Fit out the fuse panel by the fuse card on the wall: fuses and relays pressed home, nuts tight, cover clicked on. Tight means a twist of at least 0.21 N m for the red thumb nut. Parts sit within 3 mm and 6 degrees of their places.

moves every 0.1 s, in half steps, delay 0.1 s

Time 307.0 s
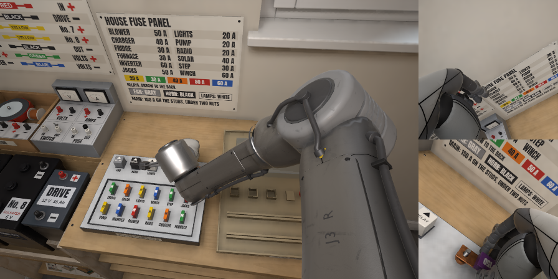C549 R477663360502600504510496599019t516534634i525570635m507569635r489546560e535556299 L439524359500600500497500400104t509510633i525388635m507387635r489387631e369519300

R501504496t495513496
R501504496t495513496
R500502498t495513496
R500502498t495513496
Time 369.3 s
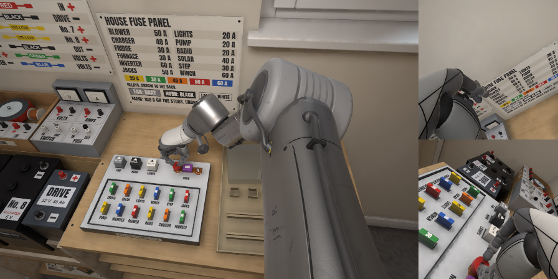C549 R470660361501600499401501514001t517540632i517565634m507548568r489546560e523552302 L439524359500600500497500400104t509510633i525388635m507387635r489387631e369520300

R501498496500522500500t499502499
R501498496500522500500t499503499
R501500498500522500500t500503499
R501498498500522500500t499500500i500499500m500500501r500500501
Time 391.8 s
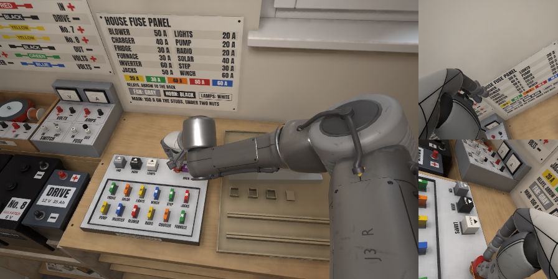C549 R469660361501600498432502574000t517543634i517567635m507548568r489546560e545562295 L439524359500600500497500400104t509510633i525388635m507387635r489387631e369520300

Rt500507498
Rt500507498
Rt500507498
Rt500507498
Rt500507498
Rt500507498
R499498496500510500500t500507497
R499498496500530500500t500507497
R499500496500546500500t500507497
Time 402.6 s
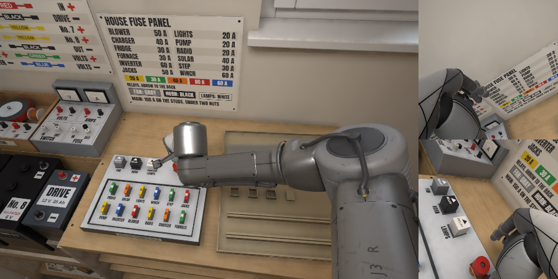C549 R469660361500600497455503589072t509490633i516609635m507547580r489544571e548571292 L439524359500600500497500400104t509510633i525388635m507387635r489387631e369520300

R498498499
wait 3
R500498498
hold
hold
Rt501504500i500499500
Rt501507501i500496501
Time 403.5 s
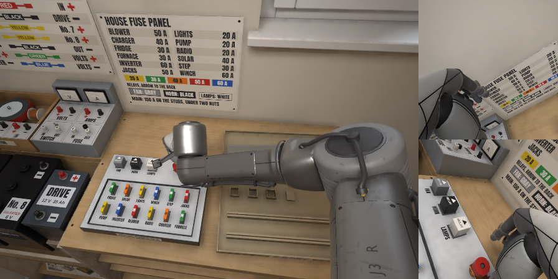C549 R469660361500600497455503589072t509490633i516609635m507547580r489544571e548571292 L439524359500600500497500400104t509510633i525388635m507387635r489387631e369520300

Ri500497500
Rt501506500i500501499
hold
Rt501504500i500504498
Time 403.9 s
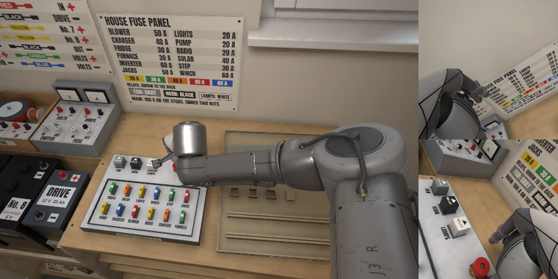C549 R469660361500600497455503589058t510499634i516601637m507547580r489544571e548571292 L439524359500600500497500400104t509510633i525388635m507387635r489387631e369520300

Rt501505500i500509498
Rt501506500
hold
Rt501505500
Rt501505500
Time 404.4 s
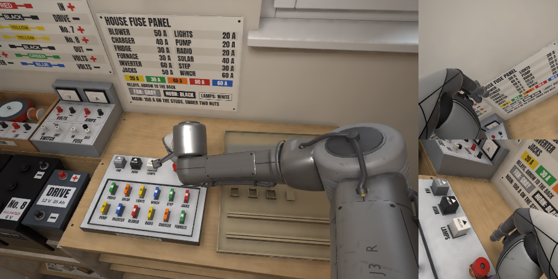C549 R469660361500600497455503589055t511506634i516609635m507547580r489544571e548571292 L439524359500600500497500400104t509510633i525388635m507387635r489387631e369520300

Rt501505500
Rt501505500
Rt501504500
Rt501504500
Rt501504500
hold
Rt500503500
hold
Rt500502500
hold
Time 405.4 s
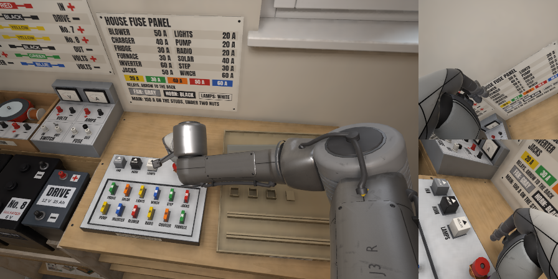C549 R469660361500600497455503589044t513517634i516609635m507547580r489544571e548571292 L439524359500600500497500400104t509510633i525388635m507387635r489387631e369520300

hold
Rt500501500
Rt500501500
hold
Rt500501500
hold
Rt499497500
Rt500501500i500497501m500500499r500500499
Rt500498500i500501500m500501500r500499500
Rt500501500i500497500
Rt500501500
hold
Rr500501500
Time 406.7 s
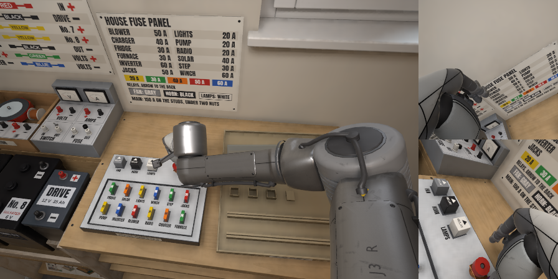C549 R469660361500600497455503589041t513518634i516603637m507547580r489543571e548571292 L439524359500600500497500400104t509510633i525388635m507387635r489387631e369520300

Rt500501500i500505498
Ri500510497
hold
Ri500508498
hold
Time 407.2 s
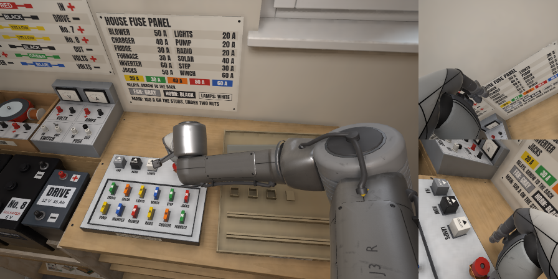C549 R469660361500600497455503589041t513519634i516605636m507547580r489544571e548571292 L439524359500600500497500400104t509510633i525388635m507387635r489387631e369520300

Rt499496500
Rt500501500i500497501m500500499r500500499
Rt500506499i500492502m500500496r500500497
Rt500507499i500492502r500500497
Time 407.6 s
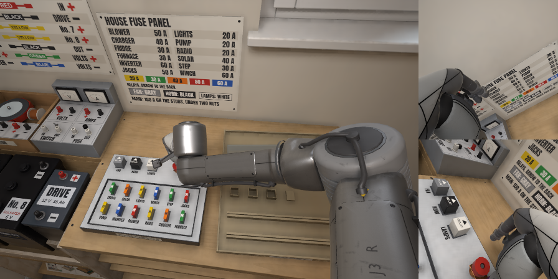C549 R469660361500600497455503589043t513518634i516608636m507548580r489544571e548571292 L439524359500600500497500400104t509510633i525388635m507387635r489387631e369520300

Rt500505499i500495501m500500497r500500497
Rt499496501i500504499m500499503r500500502
Rt500498501i500502498
Rr500500503
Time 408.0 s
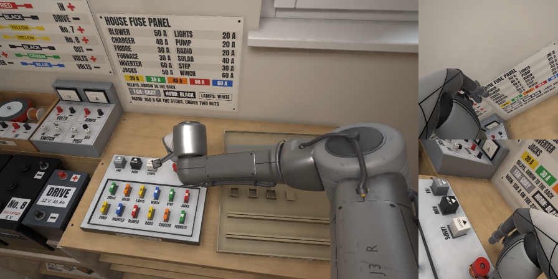C549 R469660361500600497455503589037t514522634i516603637m507547578r489544569e548571292 L439524359500600500497500400104t509510633i525388635m507387635r489387631e369520300

Rt500499500i500499499
Rt500499500i500497500
Ri500495500
hold
Ri500496500
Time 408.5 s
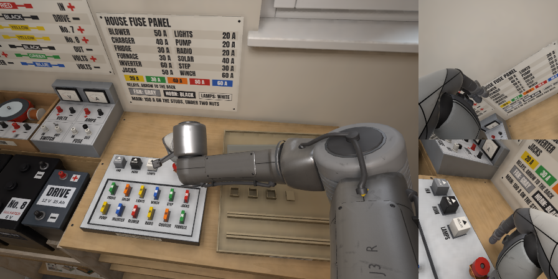C549 R469660361500600497455503589037t514520634i517600636m507547580r489544571e548571292 L439524359500600500497500400104t509510633i525388635m507387635r489387631e369520300

Ri500495500
hold
Rt499495500i499496500
Ri499495500
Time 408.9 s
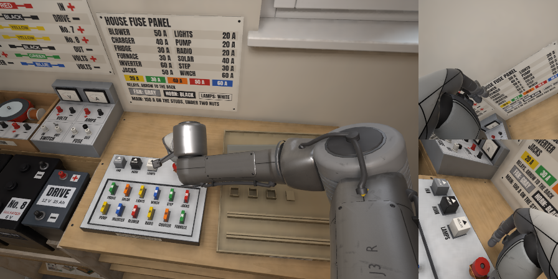C549 R469660361500600497455503589034t514520634i517594636m507547580r489544571e548571292 L439524359500600500497500400104t509510633i525388635m507387635r489387631e369520300

Ri500495500
Rt499497500i500496500
Rt499497500i500495500
Ri500495500
Ri500495500
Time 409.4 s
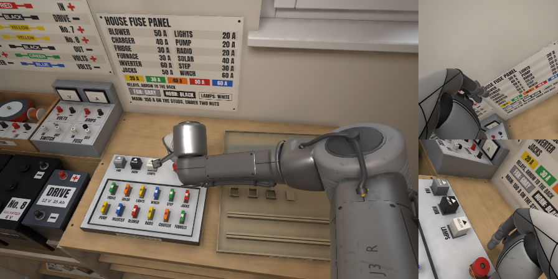C549 R469660361500600497455503589037t513514634i516588636m507547580r489544571e548571292 L439524359500600500497500400104t509510633i525388635m507387635r489387631e369520300

Rt499498500i500495500
Ri500495500
Ri500494500
Ri500494500
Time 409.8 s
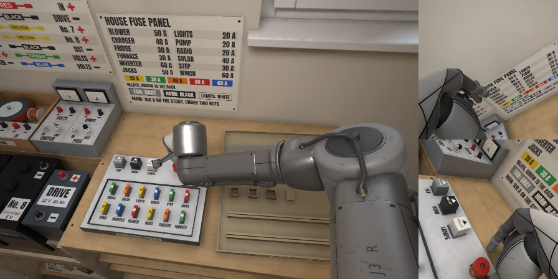C549 R469660361500600497455503589036t512512634i516581636m507547580r489544571e548571292 L439524359500600500497500400104t509510633i525388635m507387635r489387631e369520300

Ri500494500
Ri500494500
Ri500494500
Ri500494500
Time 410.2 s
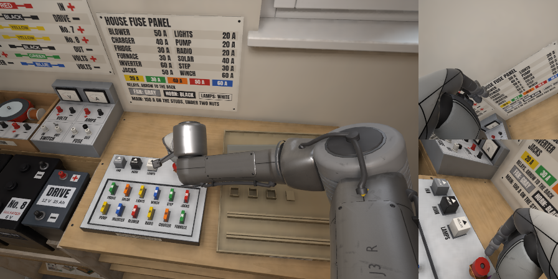C549 R469660361500600497455503589033t512511634i516574636m507547580r489544571e548571292 L439524359500600500497500400104t509510633i525388635m507387635r489387631e369520300

Ri500494500
Ri501494500
Ri501494500
Ri501494500
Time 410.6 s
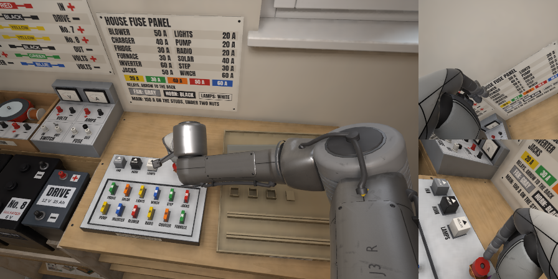C549 R469660361500600497455503589029t512511634i516567636m507547580r489544571e548571292 L439524359500600500497500400104t509510633i525388635m507387635r489387631e369520300

Ri501494500
Rt500505500i500496499
Rt501510499i501493497m500500498r500500498
Rt501512499i501490496m500500496r500500497
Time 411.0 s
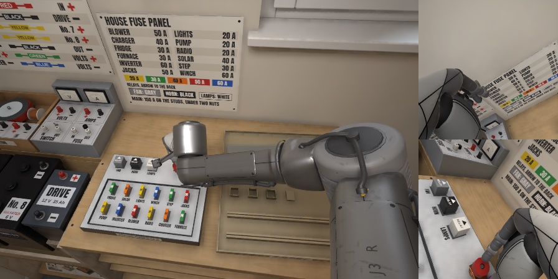C549 R469660361500600497455503589027t512512634i517564637m507547580r489544571e548571292 L439524359500600500497500400104t509510633i525388635m507387635r489387631e369520300

R501498498t500508499r500500497
Rt500504500m500500496r500500497
Rt499501500m500500497r500500497
R501498496t499501500m500500497r500500497
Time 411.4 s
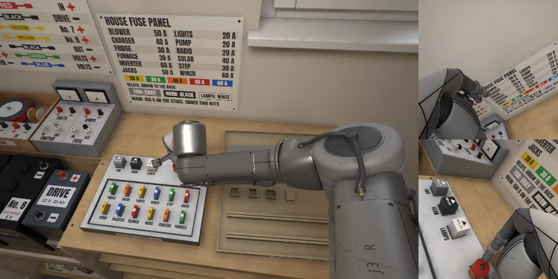C549 R469660362500600497455503589015t514523633i517563636m507547576r489544568e548571293 L439524359500600500497500400104t509510633i525388635m507387635r489387631e369520300

Rt499500500m500500497r500500497
Rt499500500m500500497r500501497
R501498496t499500500m500500497r500501497
R500498498t499500500m500500497r500501497
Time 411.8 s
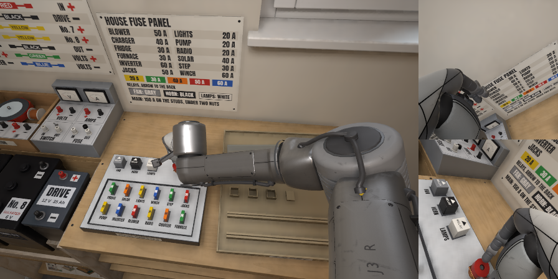C549 R469660362500600497455503589015t514523633i517562636m507547572r489544564e548571293 L439524359500600500497500400104t509510633i525388635m507387635r489387631e369520300

Rt499500500m500501497r500501498
Rt499500500
Rt499500500m500501498r500502499
Rt499500500
R499498496t499500500
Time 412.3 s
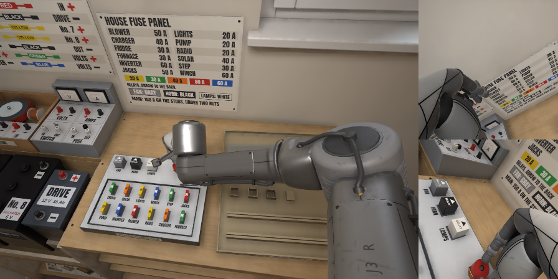C549 R469660362500600497455503589015t514523634i517561635m507548568r489547560e547571293 L439524359500600500497500400104t509510633i525388635m507387635r489387631e369520300

Rt499500500
Rt499501500
R499498496t499501500
Rt499500500
Rt499500500i501494498
Rt499500500
R499498496t499500500
Rt499500500
Rt499500500
Rt499500500
R500498498t499500500
Rt499500500
Rt499500499
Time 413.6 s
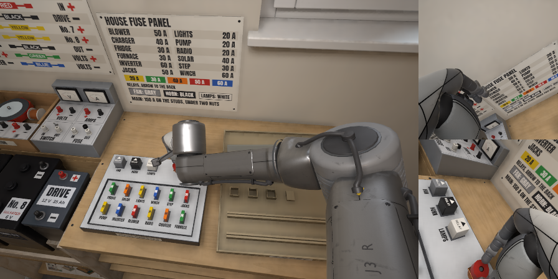C549 R468660363500600497455503589014t514523634i518559635m507548567r489547560e547571293 L439524359500600500497500400104t509510633i525388635m507387635r489387631e369520300

Rt499500499
Rt499500500
Rt499500500
Rt499500500
Rt499501500
Rt499500500
Rt499500500
Rt499500500
Rt499500500
Rt499500500
Rt499501500i501495498
Rt499504499i501492496
Rt499505499i501491496
Rt499504499
Rt499502500
